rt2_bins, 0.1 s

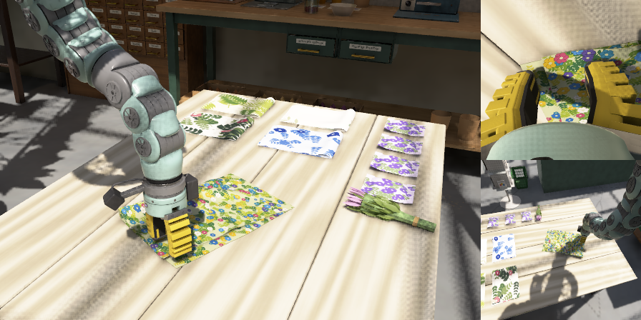R 388 -128 29, 2 -4 -100, -24 97 -4, 46. Camera 233 -797 513, 35 83 -44, 92 -39 2

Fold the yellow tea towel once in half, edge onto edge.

0 128 127 127 128 128 128 125
